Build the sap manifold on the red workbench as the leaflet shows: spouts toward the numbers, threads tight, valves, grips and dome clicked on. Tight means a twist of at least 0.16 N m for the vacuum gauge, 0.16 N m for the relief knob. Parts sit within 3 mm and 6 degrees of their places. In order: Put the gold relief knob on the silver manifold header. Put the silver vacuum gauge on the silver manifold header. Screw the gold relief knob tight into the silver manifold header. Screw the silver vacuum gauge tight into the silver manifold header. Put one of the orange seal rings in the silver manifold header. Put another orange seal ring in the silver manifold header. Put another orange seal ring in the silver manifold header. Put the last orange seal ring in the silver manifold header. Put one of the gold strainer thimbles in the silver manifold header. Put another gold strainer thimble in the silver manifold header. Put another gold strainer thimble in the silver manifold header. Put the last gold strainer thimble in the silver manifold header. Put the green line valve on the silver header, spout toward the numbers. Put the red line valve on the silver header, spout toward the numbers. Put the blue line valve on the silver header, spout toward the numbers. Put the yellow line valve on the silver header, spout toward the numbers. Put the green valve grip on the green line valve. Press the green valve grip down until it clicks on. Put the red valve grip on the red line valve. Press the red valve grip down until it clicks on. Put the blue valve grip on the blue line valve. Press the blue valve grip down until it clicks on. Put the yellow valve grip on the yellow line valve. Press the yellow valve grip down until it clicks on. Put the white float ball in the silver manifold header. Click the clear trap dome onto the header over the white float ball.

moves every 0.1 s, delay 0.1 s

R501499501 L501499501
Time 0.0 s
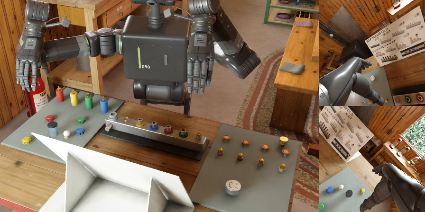C534 R397661531501600500486500401096t515488623i521606624m504606625r487607622l472604602e371669598 L524642500500600499515501599096t515512623i521394624m504394625r487393622l472396602e570653550

B499504497
B497515488
B494530475
B491543464
B489552458
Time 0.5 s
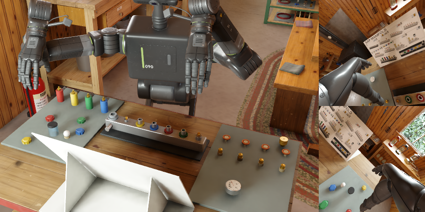C534 R400661539501600500480500402096t515488623i521606624m504606625r487607622l472604602e379668607 L524642499500600499521501598096t515512623i521394624m504394625r487393622l472396602e576653546

B489558454
B489559452
B490554455
B491546462
B493534472
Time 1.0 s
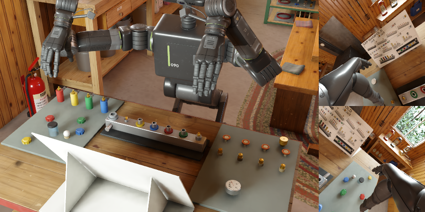C534 R414660556500600500464500407096t515488623i521606624m504606625r487607622l472604602e403669627 L531642497500600500537501593096t515512623i521394624m504394625r487393622l472396602e586653535

B496519484
hold
hold
hold
hold
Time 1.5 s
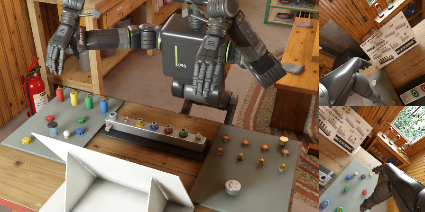C534 R415661559501600500461500408096t515488623i521606624m504606625r487607622l472604602e408669631 L530642496500600499539500592096t515512623i521394624m504394625r487393622l472396602e588652533

hold
hold
hold
hold
hold
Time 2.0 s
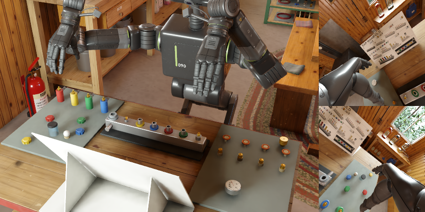C534 R416661559501600500462500408096t515488623i521606624m504606625r487607622l472604602e408669630 L530642496500600499539501592096t515512623i521394624m504394625r487393622l472396602e588653533

Lr500501500
Li501500500m501500500r500518501l500505503
Li502500500r501547490l503533506
Li502500500m502500500r502562461l507560489
Lr502543450l507556460
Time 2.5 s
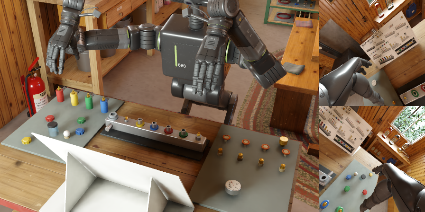C534 R416661559501600500462500408096t515488623i521606624m504606625r487607622l472604602e408669630 L530642496500600499539501592096t515512623i523395624m505394625r488430617l474419609e588652533

Lr501516459l502528455
Lr501502481
Ll501500492
Lr500500498l501500498
Rr500499500 Lr500500499l501500498
Ri501500500m501500500r500482501l500495503
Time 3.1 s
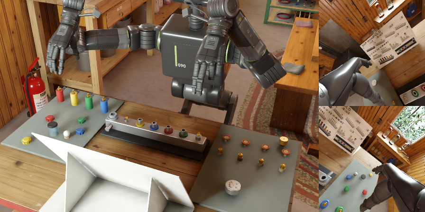C534 R416661559501600500462500408096t515488623i521606624m504606625r487607622l472604602e408669630 L530642496500600499539501592096t515512623i523394624m506394625r490460567l479462563e588652533

Ri502500500r501452490l503467506 Ll500500498
Ri502500500m502500500r502438461l507440489
Rr502458450l507444460
Rr501484463l502472455
Rr501498481l501495473
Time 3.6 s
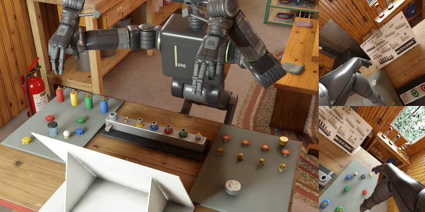C534 R416661559501600500462500408096t515488623i523606624m506606625r489541578l479538579e408669630 L530642496500600499539501592096t515512623i523394624m506394625r490460566l479461560e588652533

Rl501500492
Rr500500495l501500498
Rr500500498l501500498
R503499500499500499500
R506500499499499497500l500500498
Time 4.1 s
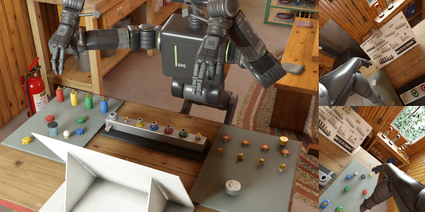C534 R416661559501600500462500408096t515488623i523606624m506606625r490540566l479538562e408669630 L530642496500600499539501592096t515512623i523394624m506394625r490460566l479461560e588652533

R508501498498499495500
R510502496497499494500e499502503
R512503495497499492500l500501499e498502506
R514503495497499490500e498502506
R517503495496499487500e499505503
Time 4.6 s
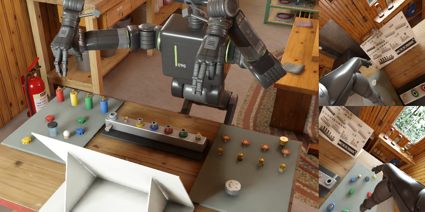C534 R420662557511599496463500407096t515488623i523606624m506606625r490540566l479539560e407670632 L530642496500600499539501592096t515512623i523394624m506394625r490460566l479461560e588653533

R520502495496499485500e498506506
R523501495496499482500e498506506
R525501496496499480500e498506507
R527499496496500477500e498507508
R529496498497500474500e497507511
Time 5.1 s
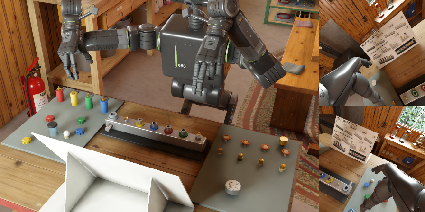C534 R431663554536593490465504406096t515488623i523606624m506606625r490540566l479539560e406672634 L530642496500600499539501592096t515512623i523394624m506394625r490460566l479461560e588652533

R530494499498501471500e497507511
R530490500499501469500e498508510
R530485501500502466500e498508511
R528481503502502463500e498508512
R525478504505503460500e498508513
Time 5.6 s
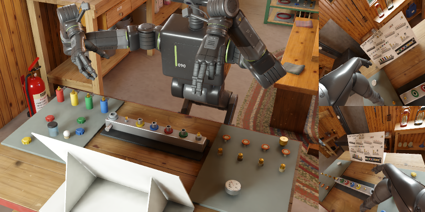C534 R448659553576563487469518407096t515488623i523606624m506606625r490540566l479539560e405675640 L530642496500600499539501592096t515512623i523394624m506394625r490460566l479461560e588652533

R520473504507503457500e498506514
R515470504509504455500e498507515
R508467504512504453500e499507513
R501466503514504451500e499507514
R493465501516503450500e499505515
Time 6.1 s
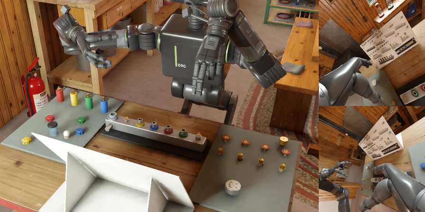C534 R458642554599496485488548413096t515488623i523606624m506606625r490540566l479539560e404679647 L530642496500600499539500592096t515512623i523394624m506394625r490460566l479461560e588653533

R486468499518502449500e499505514
R479470497519501449500e500503513
R474475495521500449500e500502512
R472480493521498450500e500501510
R471487490521496451500e500500508
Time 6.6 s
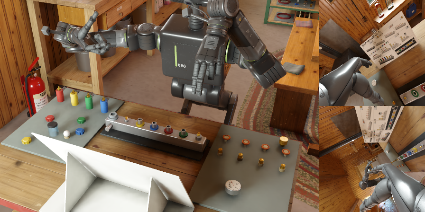C534 R448623553562429468537563432096t515488623i523606624m506606625r490540566l479539560e404680654 L530642496500600499539501592096t515512623i523394624m506394625r490460566l479461560e588652533

R472492489521495453500e500498507
R474497487521494454500e500498505
R477502487520493456500e500498503
R480507485520492457500e500497502
R483512485521492458500e500496501
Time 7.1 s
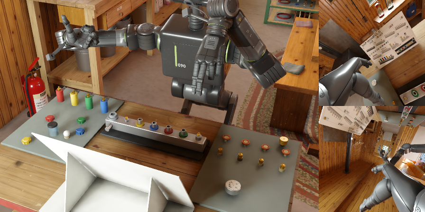C534 R431619545501420441584533456096t515488623i523606624m506606625r490540566l479539560e404680658 L530642496500600499539501592096t515512623i523394624m506394625r490460566l479461560e588653533

R487517484521491460500e500496499
R490522484522491460500e500496499
R494527485522491461500e500496499
R498531487523491461500e500495499 L502499501
R501535488525491461500e500495499
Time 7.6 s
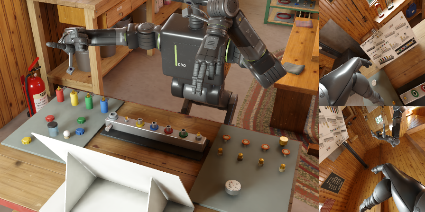C534 R421631535467461414594480473096t515488623i523606624m506606625r490540566l479539560e404677658 L530642496500600499539501592096t515512623i523394624m506394625r490460566l479461560e588652533

R506536491525491462500e499496500
R510538494525491463500
R515539497525490463500
R519539500526490464500e499494502
R523536504526490465500e500492500
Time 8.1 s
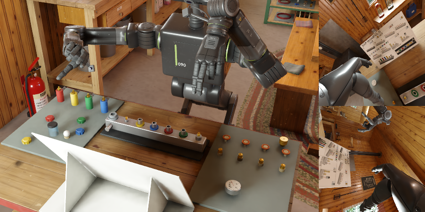C534 R425656530480528406566433466096t515488623i523606624m506606625r490540566l479539560e404675659 L530642496500600499539501592096t515512623i523394624m506394625r490460566l479461560e588652533

R526533508526490466500e500494500
R529529512527490467500e500496500
R531527517528489468500e500498500
R532521522529488472500e500497500
R528515526528486480500
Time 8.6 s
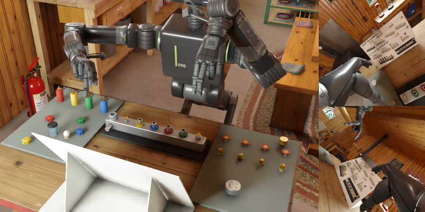C534 R439673535519565426535426443096t515488623i523606624m506606625r490540566l479539560e404673659 L531642496500600499539501592096t515512623i523394624m506394625r490460566l479461560e588652533

R520508528524486490500
R510502527518487499500
R502500526514489506500e500499499
R494500524512491510500e500501497
R489500522510493512500e500502496
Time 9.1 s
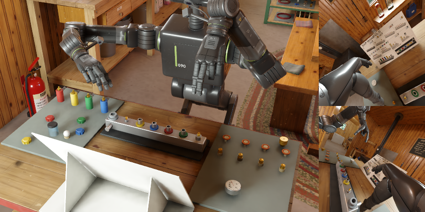C534 R448679550541582461539446425096t515488623i523606624m506606625r490540566l479539560e404672660 L530642496500600499539501592096t515512623i523394624m506394625r490460566l479461560e588652533

R486500521509494513500e500500496
R483500520509495513500e500500496
R481499520508496513500e500500496
R481498520508497512500e500501497
R481498519508498511500e500501498
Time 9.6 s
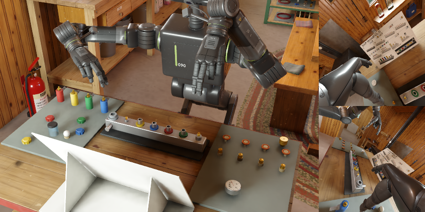C534 R439680561526594479555468423096t515488623i523606624m506606625r490540566l479539560e404673659 L530642496500600499539501592096t515512623i523394624m506394625r490460566l479461560e588652533

R482497518507499510500e500500498
R483498517507499509500e500501497
R484498517506500508500e500501498
R486497515506500506500e500501498
R488498514505500506500e500501499
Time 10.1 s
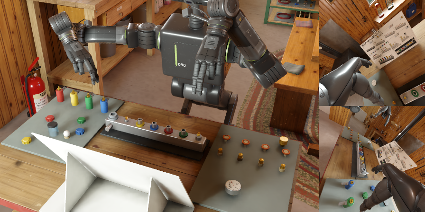C534 R429680570510599491561486422096t515488623i523606624m506606625r490540566l479539560e404673659 L530642496500600499539501592096t515512623i523394624m506394625r490460566l479461560e588652533

R490497512505500505500e500501497
R491497511504500504500e500501498
R493497509503500503500e500501498
R495498507502501503500
R498498504502501502500
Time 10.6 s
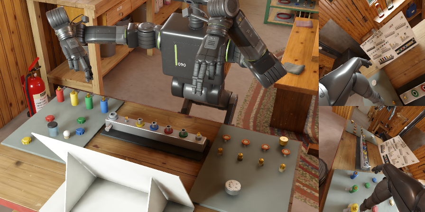C534 R422679577503600498561497421096t515488623i523606624m506606625r490540566l479539560e404674659 L530642496500600499539501592096t515512623i523394624m506394625r490460566l479461560e589652533

R500498503
hold
R501499501
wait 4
R502498501
R503497501
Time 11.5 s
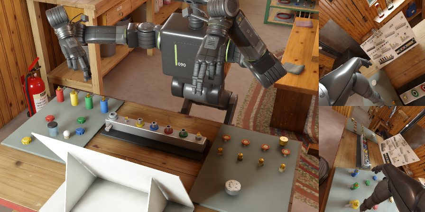C534 R421679578501600500560499420096t515488623i523606624m506606625r490540566l479539560e404674659 L530642496500600499539501592096t515512623i523394624m506394625r490460566l479461560e589652533

hold
hold
hold
L510505503500501500500t500496501i500507501m500504500
L520513505500503500500t500491501i500512501m500509500e526510498
L533523508500506500500t500489501i501514501m500512500e550513501
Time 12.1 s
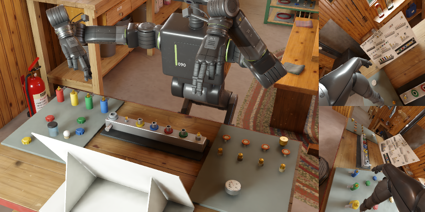C534 R421679578501600500560499420096t515488623i523606624m506606625r490540566l479539560e404674659 L532643497500600499540501592096t515510624i523399625m506396625r490460566l479461560e593654533

L541530510500508500500t500487500i501512500m500512500e563514506
L546534512500508501500t500488500i500511500m500512500e572515514
L548537513501509501500t500488500i500511500m500512500e570515520
L549537514501509501500t500487500i500510500m500512500e566519525
L548537514501509500500t500495500i500505500m500505500
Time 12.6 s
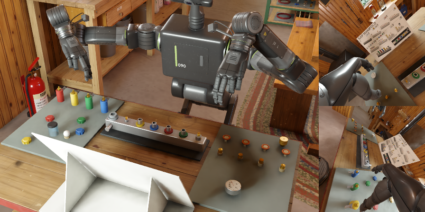C534 R422679578501600500560499420096t515488623i523606624m506606625r490540566l479539560e404674658 L550657501500600499550501586062t515492624i524417626m506414625r490460566l479461560e620660537

L549538513501509500500t500497500i500503500m500505500
L549537513500509500500t500497500m500504500
L548536513500509500500t500494499i500504499m500504499r500500499l500500499
L547535513500509500500t500499500i500501500m500501500
L547536513501509500500t500499500i500499500
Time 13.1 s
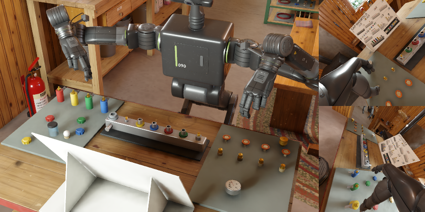C534 R422679578501600500560499420096t515488623i523606624m506606625r490540566l479539560e404674658 L574676508500600499563501577044t515483624i524424625m506424625r490460566l479461560e647672555

L547536513501509500500t500501500
L548536512500509500500r500500501
L547536512500509500500
L541532511500508500500
L535527510500507500500
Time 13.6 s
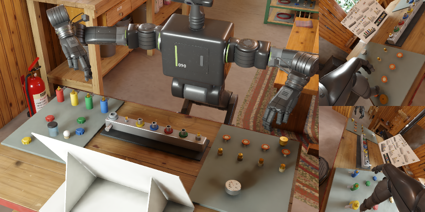C534 R422679578501600500560499420096t515488623i523606624m506606625r490540566l479539560e404674658 L600697514500600499576501565045t515483624i524424625m506423625r490460566l478461559e667670587

L524521507500506500500
L514517504
L505513501500502500500
L501508501
L500504500
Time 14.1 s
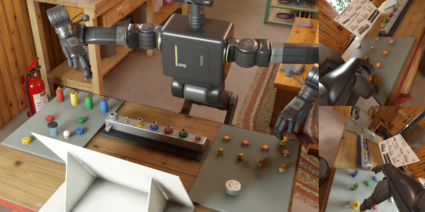C534 R422679578501600500560499420096t515488623i523606624m506606625r490540566l479539560e404674658 L608706516499600499580501560045t515483624i524424625m506423625r490460566l478461559e668668595

L500503501
hold
hold
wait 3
L500498500
hold
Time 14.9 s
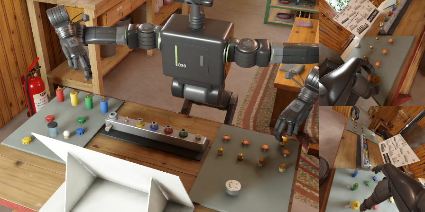C534 R422679578501600500560499420096t515488623i523606624m506606625r490540566l479539560e404674658 L608707517499600499580501560045t515483624i524423625m506423625r490460566l478461559e669668595

hold
hold
L499502500500504500500
L499506499500508500500
L500511499500507500500
L500513500500504500500
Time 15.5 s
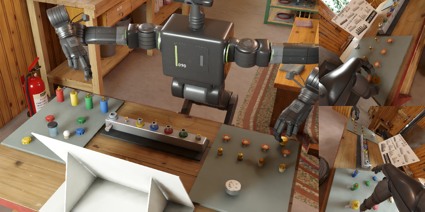C534 R422679578501600500560499420096t515488623i523606624m506606625r490540566l479539560e404674658 L608709516499600499584501554045t515483624i524423625m506423625r490460566l478461559e668668593

L500511501
L500507501
L500504500
L500501500
hold
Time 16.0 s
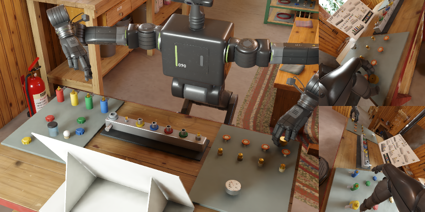C534 R422679578501600500560499420096t515488623i523606624m506606625r490540566l479539560e404674658 L608713516499600499585501553045t515483624i524423625m506423625r490460566l478461559e668668594

hold
Lt500495500i500506500m500506500
Lt500489500i500511500m500511500
Lt500489500i500512500m500512500
Lt500490500
Lt500498500i500506500m500505500
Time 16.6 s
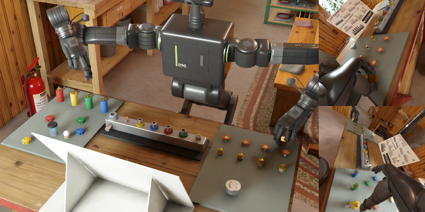C534 R422679578501600500560499420096t515488623i523606624m506606625r490540566l479539560e404674658 L608713516499600499585501553024t515473624i524435626m506435626r490460566l478461559e668668594

Li499502499m500502499
Lt500493498i499505498m500504498r500499498l501499499
Lt501485496i499506498m500506497r500500497l501499497
Lt502483495i499507498m500506497r500500497
Lt502483495i499508498m500508497r500500497l501500497
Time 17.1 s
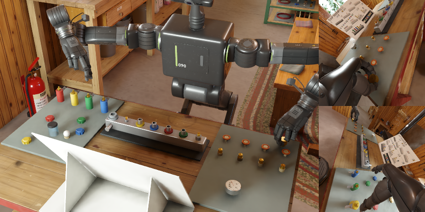C534 R422679578501600500560499420096t515488623i523606624m506606625r490540566l479539560e404674658 L608713516499600499585501553020t515472624i524437625m506437625r490460564l479460557e668668594

Lr500500497
Li499509498r500500497l500500498
Lr500500497l500500498
hold
L499494501r500499497l500499498
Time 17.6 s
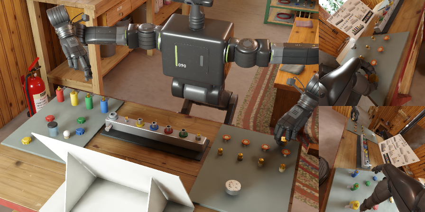C534 R422679578501600500560499420096t515488623i523606624m506606625r490540566l479539560e404674658 L608713516499600499585501553020t515472624i524437626m507437625r490460560l479460554e668668594

L497485501500499500500
L485479503
L467481506500498500500r500499499l500499499
L451486509500497500500
L443491510501497500500
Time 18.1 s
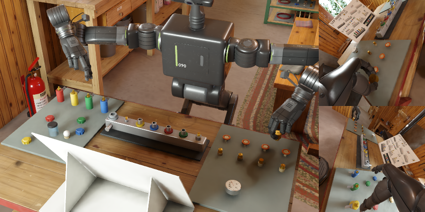C534 R422679578501600500560499420096t515488623i523606624m506606625r490540566l479539560e404674658 L600707518499600499584501555020t515472624i524437626m507437625r490459557l478459552e668669591

L442493510500497500500r499499499
L441493511500497500500
L441492511500497501500
L441492511500497501500e469513449
L442492511500497501500e462508449
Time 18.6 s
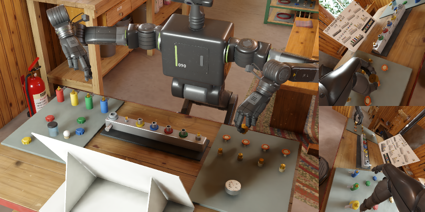C534 R422679578501600500560499420096t515488623i523606624m506606625r490540566l479539560e404674658 L568703523499600500581501559020t515472624i524437626m507437625r490458556l478458551e656677566

L441492511500497500500
L441493511500497500500
L441493511500497500500
L442493510499497500500
L442493511499497501500
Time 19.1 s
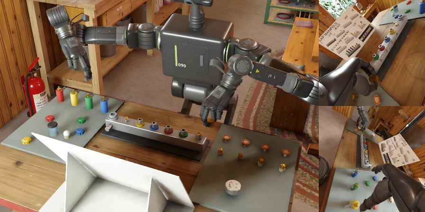C534 R422679578501600500560499420096t515488623i523606624m506606625r490540566l479539560e404674658 L541700528500600500578500563020t515472624i524437626m507437625r490458556l478458551e637679546

L443494511500497501500
L443494512500497500500e437491477
L442493512500497500500e436488482
L442492511499497500500e436488488
L443492511499497501500e437489494
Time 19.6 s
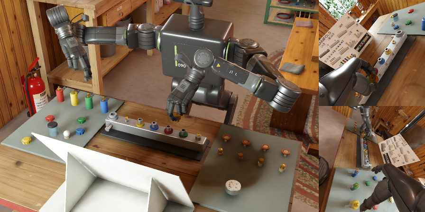C534 R422679578501600500560499420096t515488623i523606624m506606625r490540566l479539560e404674658 L508697533500600500574500567020t515472624i524437626m507437625r490458556l478458551e598675530

L443492511500497501500
L444492511500497501500
L444492511500497501500
L448492510499498501500
L453494509499498501500
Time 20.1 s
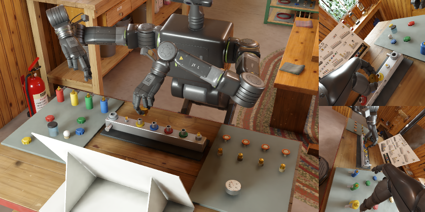C534 R422679578501600500560499420096t515488623i523606624m506606625r490540566l479539560e404674658 L482694538500600500571500571020t515472624i524437626m507437625r490458556l478458551e574671531

L464497506499498501500
L476501505500498501500e476495509
L487505502
L496506501
L500505500t503487496i498507497m499507498r500499499
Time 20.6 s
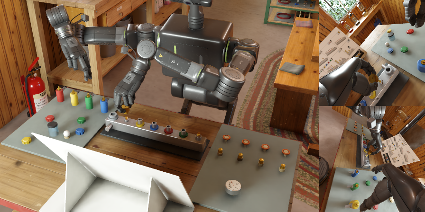C534 R422679578501600500560499420096t515488623i523606624m506606625r490540566l479539560e404674658 L467695540499600499569501573020t515472624i524437626m507437625r490458556l478458551e558668536

L502503501t503489498i498506498m499505499
L501502501
L501500501500499500500t501489497
hold
hold
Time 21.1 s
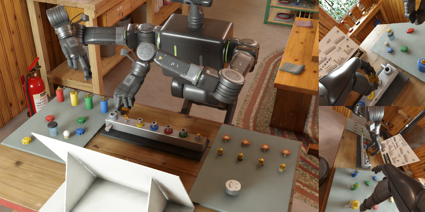C534 R422679578501600500560499420096t515488623i523606624m506606625r490540566l479539560e404674658 L467696540499600500568501573020t517472624i524437625m506437626r490457556l478458551e557669536

hold
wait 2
L503499501t499489497
hold
L503499500
L502498500
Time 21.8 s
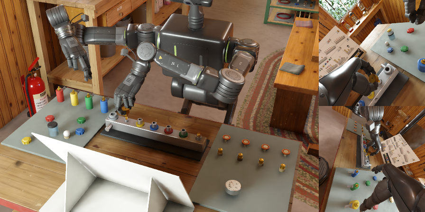C534 R422679578501600500560499420096t515488623i523606624m506606625r490540566l479539560e404674658 L468696541499600499568501573020t516472624i524437625m506437626r490457556l478458551e558669536

hold
hold
L501500501
L501501501
L501503501
L501504501
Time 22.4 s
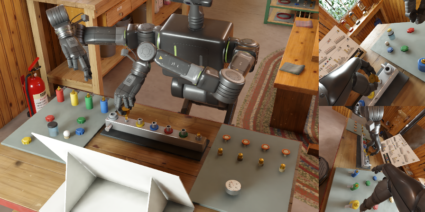C534 R422679578501600500560499420096t515488623i523606624m506606625r490540566l479539560e404674658 L468697541499600500568501573020t515472624i524437625m506437626r490457556l478458551e558669536

L501505501
L502505501
L502505501
L502504501
L501502500
